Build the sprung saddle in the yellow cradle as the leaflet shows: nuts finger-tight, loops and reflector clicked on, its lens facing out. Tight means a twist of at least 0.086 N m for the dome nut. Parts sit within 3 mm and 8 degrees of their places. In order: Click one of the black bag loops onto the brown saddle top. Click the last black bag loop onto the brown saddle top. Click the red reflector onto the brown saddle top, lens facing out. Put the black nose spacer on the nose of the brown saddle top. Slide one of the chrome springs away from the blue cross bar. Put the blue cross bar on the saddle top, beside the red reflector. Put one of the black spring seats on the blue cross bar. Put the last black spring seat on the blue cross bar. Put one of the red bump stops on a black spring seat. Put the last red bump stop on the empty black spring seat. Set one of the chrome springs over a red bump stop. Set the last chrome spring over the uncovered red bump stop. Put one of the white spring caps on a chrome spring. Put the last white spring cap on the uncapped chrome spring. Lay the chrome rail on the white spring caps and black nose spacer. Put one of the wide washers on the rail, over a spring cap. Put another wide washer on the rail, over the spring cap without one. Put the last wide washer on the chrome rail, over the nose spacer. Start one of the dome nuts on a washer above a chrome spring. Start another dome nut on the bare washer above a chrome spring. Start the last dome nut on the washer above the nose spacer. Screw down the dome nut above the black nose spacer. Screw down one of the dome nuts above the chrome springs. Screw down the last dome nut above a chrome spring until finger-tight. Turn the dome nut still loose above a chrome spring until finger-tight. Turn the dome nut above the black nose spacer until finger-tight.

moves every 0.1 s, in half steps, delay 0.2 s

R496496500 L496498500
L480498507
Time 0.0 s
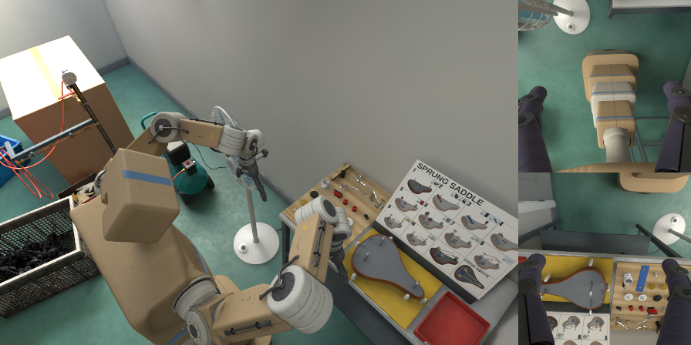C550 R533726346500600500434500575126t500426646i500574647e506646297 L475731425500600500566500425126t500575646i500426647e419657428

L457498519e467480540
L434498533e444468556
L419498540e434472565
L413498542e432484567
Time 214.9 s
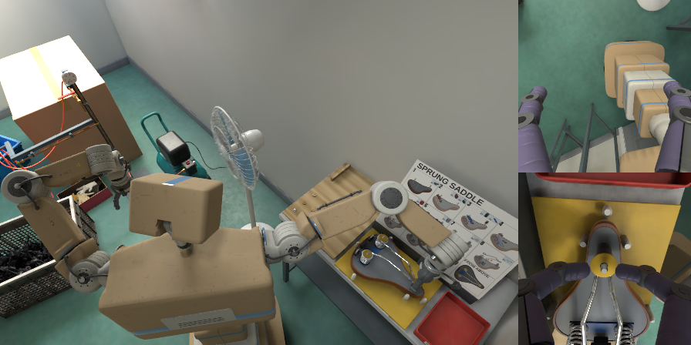C550 R617775349500600500424500434026t500476630i500519630e574682374 L369736413500600500599500513126t500575646i500426647e327663379

R488432503500498500500t500504500i500499500
R469448522500490500500t500506499i500495499
R445470544500480502500t500504500i500495500e462468557
R421492568500472502500t500501499i500498499
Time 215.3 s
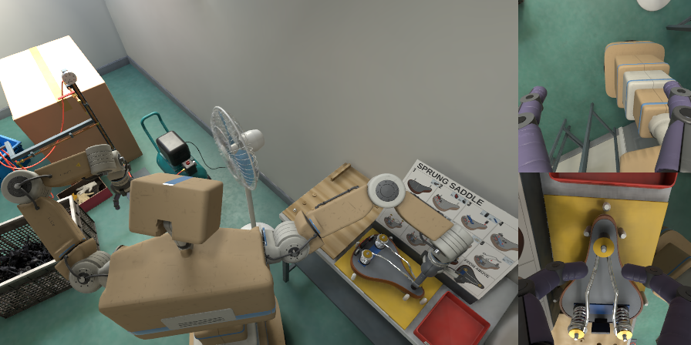C550 R616763350501600500425500434031t500476630i500524630e571676376 L368736413500600500599500513126t500575646i500426647e327663379

R403508581500466502500t500500501i500499500
R396518585500462502500t500500499i500497499
R394520586500462502500t500498500i500500501
R396520585500462502500t500501499i500497499
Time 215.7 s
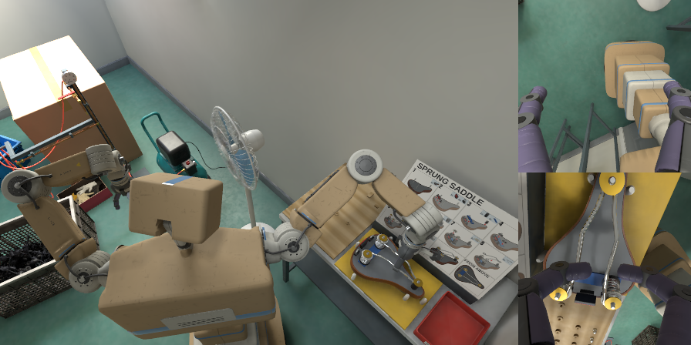C550 R598762366501600500442500419025t500479630i500520630e560671393 L368737413500600500599500513126t500575646i500426647e327663379

R394518586502462502500t500501501i500501501
R394518586502462502500
R394518588500462502500
R396518587500462502500e377510543
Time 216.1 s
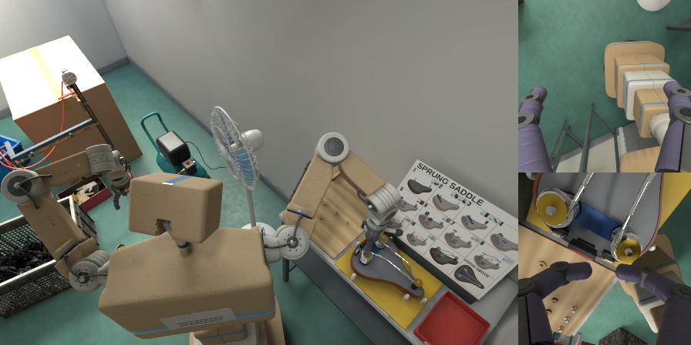C550 R576767384501600500466500406023t500479630i500519630e541672411 L369736413500600500599500513126t500575646i500426647e327663379

R396518585500464502500e376510529
R396518585500464502500
R403516579502466502500
R415520570502468502500
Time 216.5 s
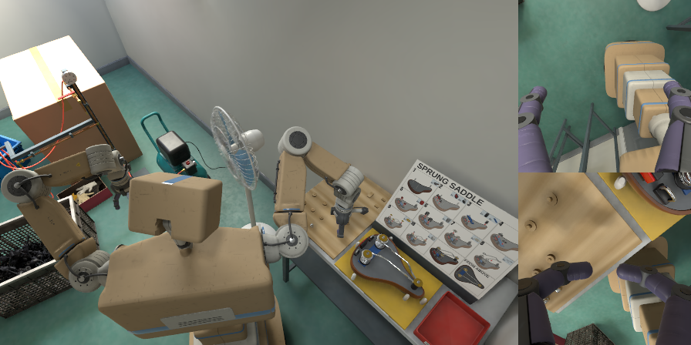C550 R557771401501600499490500400024t500480630i500520631e514675421 L368736413500600500599500513126t500575646i500426647e327663379

R428526559502474502500
R451542540502482500500
R477556520502492500500
R494562506
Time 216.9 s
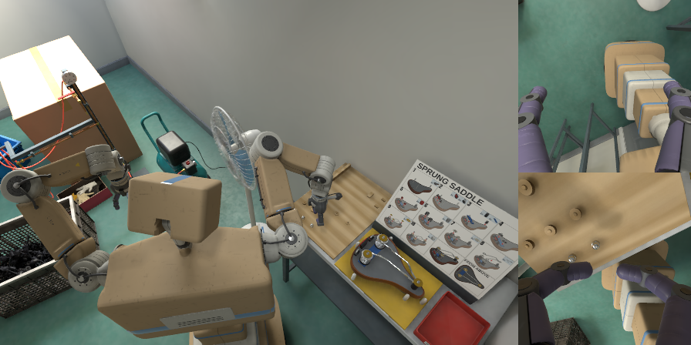C550 R537777418500600500515500401024t500480630i500520631e492680422 L368737413500600500599500513126t500575646i500426647e327662379

R500560500
R502544498
R500528498
R500512498
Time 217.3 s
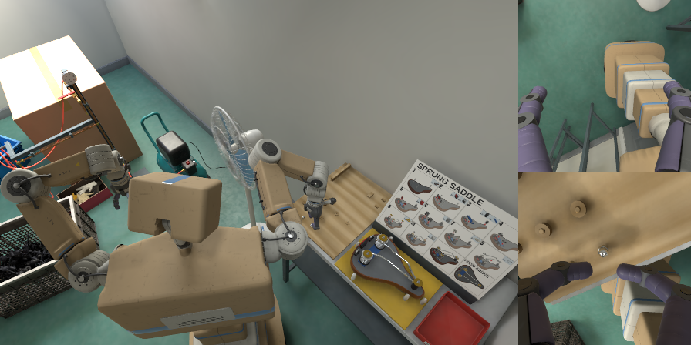C550 R535791420500600500517500401024t500480630i500520631e490691424 L368736413500600500599500513126t500575646i500426647e327662379

hold
hold
hold
R502498498500498500500
R502506500
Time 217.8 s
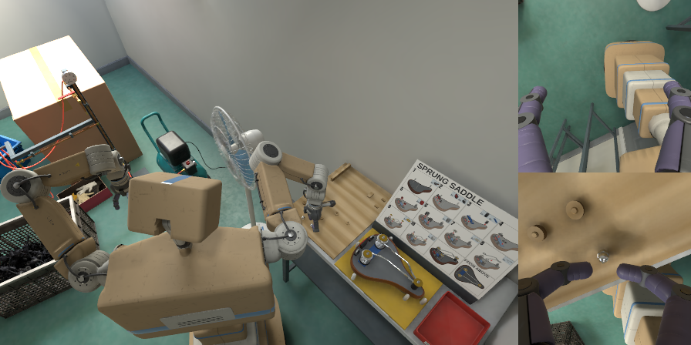C550 R535794420500600500517500401024t500480630i500520631e491694425 L368736413500600500599500513126t500575646i500426647e327662379

R500520500500502500500
R500528500
R500530500
R500520498
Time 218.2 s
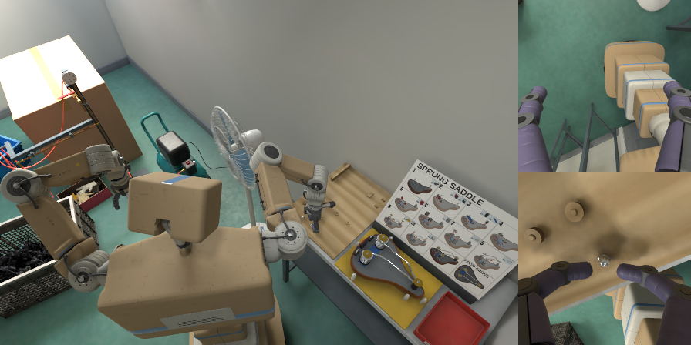C550 R535797420500600500517500401024t500480630i500520631e491696425 L368737413500600500599500513126t500575646i500426647e327662379

R500508498
hold
hold
Rt500505500i500495500
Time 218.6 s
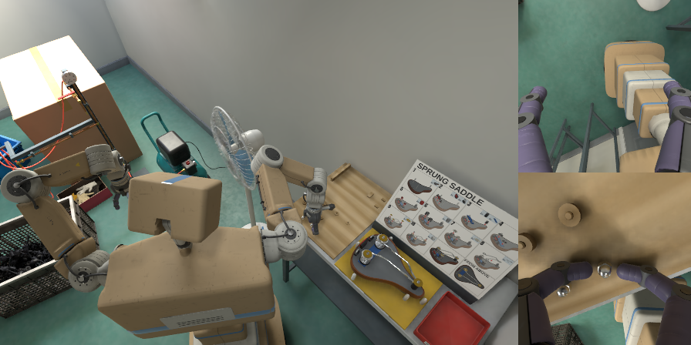C550 R535800420500600500517500401023t500480630i500520631e492700426 L368736413500600500599500513126t500575646i500426647e327662379

hold
Ri500495500
Rt500503500i500495500
Ri500495500
Rt500503500i500495500
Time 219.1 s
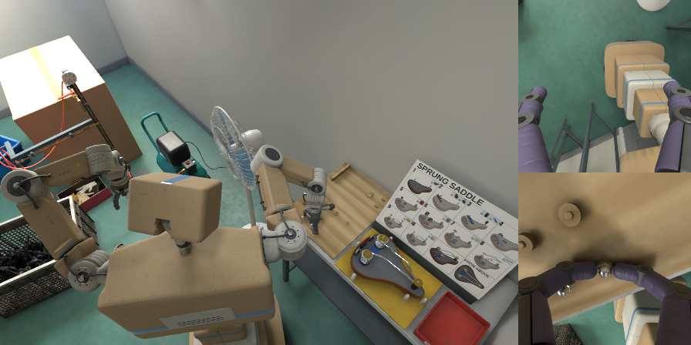C550 R535800420500600500517500401015t500484630i500516631e492700426 L368737413500600500599500513126t500575646i500426647e327662379

Rt500500499i500498498
Rt500502497i500495496
Rt500504496i500492494
Ri500493496
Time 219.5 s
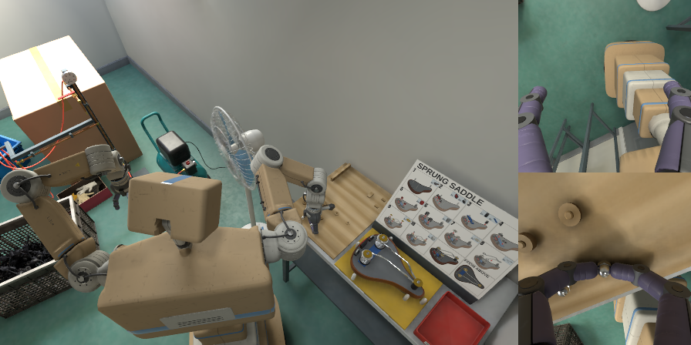C550 R535800420500600500517500401011t500485630i500513631e492700426 L368737413500600500599500513126t500575646i500426647e327662379

Rt500505498i500492497
hold
hold
R500496498t500505498i500492496
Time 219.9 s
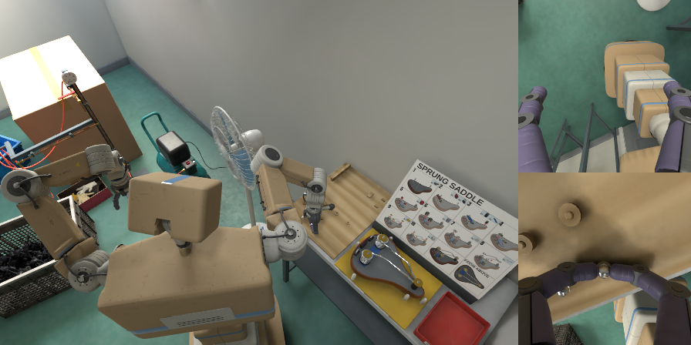C550 R535801420500600500517500401009t500486629i500512630e492700426 L368737413500600500599500513126t500575646i500426647e327662379

R500494498
R502492498
R502490498e502488500
R500488498
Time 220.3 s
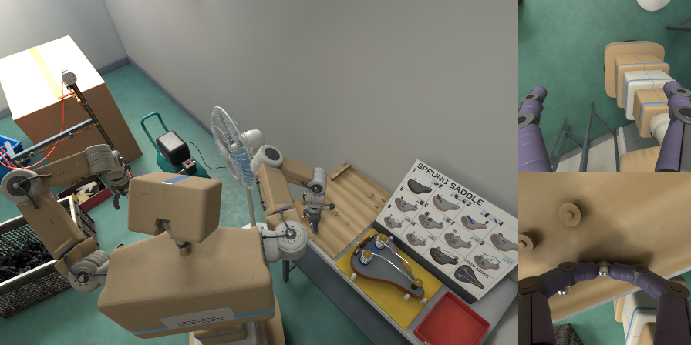C550 R535800420500600500517500401009t500486629i500512630e492700426 L368737413500600500599500513126t500575646i500426647e327662379

R500486498
hold
hold
hold
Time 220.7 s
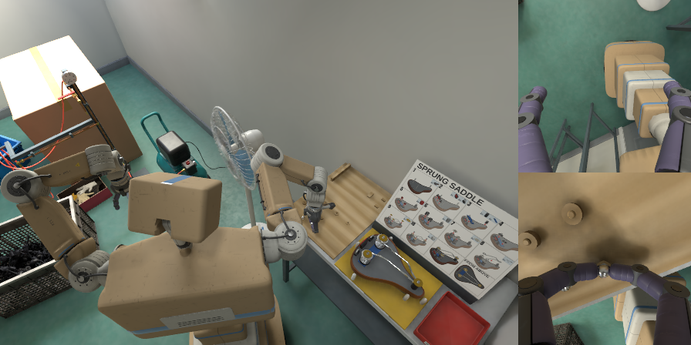C550 R535798420500600500517500401009t500486629i500512630e492698426 L368736413500600500599500513126t500575646i500426647e327663379

hold
hold
hold
R502498498
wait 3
R502478496500498500500
R508458493500494500500
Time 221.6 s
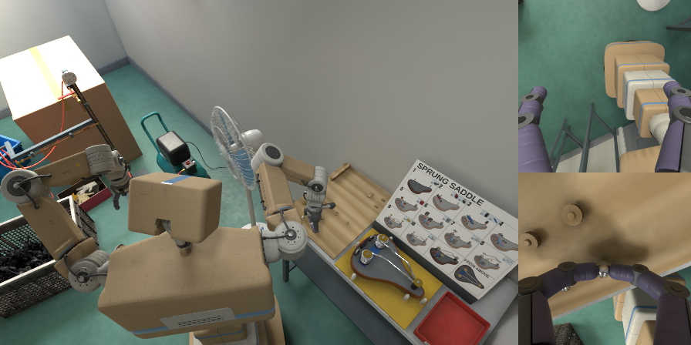C550 R535798420500600500517500401009t500486629i500512630e492698426 L368737413500600500599500513126t500575646i500426647e327663379

R527446484500480500500
R550444474500462502500
R578446463500444502500
R595448453500430500500
